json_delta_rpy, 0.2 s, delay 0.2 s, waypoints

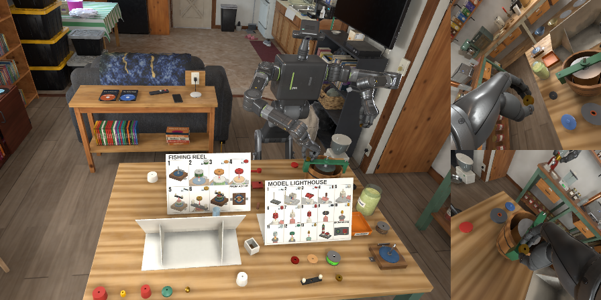R 507 -68 209, 0 0 -100, -9 100 0, 19, tips 15 33 123, 24 66 126, 6 68 125, -10 40 64, -21 39 58. L 421 246 355, 2 0 -100, -100 -5 -2, 19, tips 15 -28 124, 23 -63 125, 6 -62 125, -10 -43 56, -22 -42 51. Base. Camera 1709 -743 1161, -80 15 -58, 14 99 6

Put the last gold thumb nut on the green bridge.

{"right": {"position": {"x": 1.5, "y": 0.8, "z": 1.3}, "rotation": {"roll": 0.8, "pitch": -0.3, "yaw": -37.0}, "grip": 0.05, "thumb": {"thumb_x": 0.8, "thumb_y": 7.7, "thumb_z": -2.4}, "index": {"index_x": -0.9, "index_y": -6.1, "index_z": -1.9}, "middle": {"middle_x": 0.5, "middle_y": -4.1, "middle_z": -1.7}, "ring": {"ring_x": 0.1, "ring_y": -0.1, "ring_z": -4.6}, "little": {"little_x": 0.2, "little_y": 1.0, "little_z": -3.5}}, "left": {"position": {"x": 0.4, "y": 0.6, "z": -0.5}, "rotation": {"roll": 0.0, "pitch": 0.1, "yaw": 0.5}, "grip": 0.05, "thumb": {"thumb_x": 1.0, "thumb_y": -13.8, "thumb_z": -3.9}, "index": {"index_x": -1.1, "index_y": 7.7, "index_z": -2.6}, "middle": {"middle_x": -0.2, "middle_y": 5.7, "middle_z": -2.6}, "ring": {"ring_x": -0.1, "ring_y": -0.3, "ring_z": -0.1}, "little": {"little_x": 0.6, "little_y": 0.4, "little_z": 0.4}}, "base": {"forward": 0.0, "left": 0.8, "turn_left": 0.0}}
